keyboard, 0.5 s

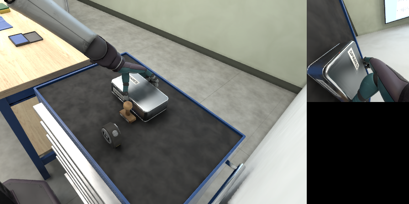R 5 527 575, 40 82 -40, 71 0 70, 96, tips 15 -20 119, 20 117 118, 4 112 122, -12 111 120, -28 107 100. Camera 573, 7 71 70, 99 -10 0

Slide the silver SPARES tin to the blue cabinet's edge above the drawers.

> a29 w29
